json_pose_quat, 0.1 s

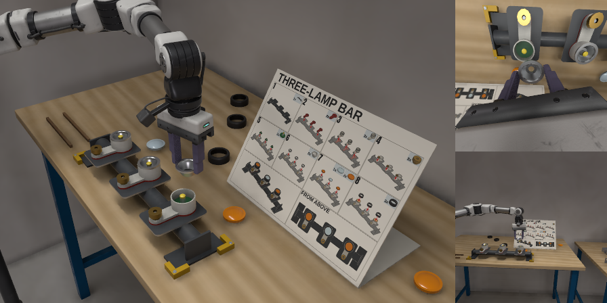R 494 -546 155, 0 -1 -100, -25 97 0, 50. Base. Camera 73 -1262 711, 50 68 -54, 80 -59 -1
{"arm": {"position": [0.494, -0.546, 0.155], "rotation": [0.003, 0.127, -0.992, 0.003], "gripper": 0.050}, "base": [0.000, 0.000, 0.000]}

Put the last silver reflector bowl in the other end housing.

{"arm": {"position": [0.475, -0.560, 0.147], "rotation": [0.003, 0.126, -0.992, 0.003], "gripper": 0.040}}
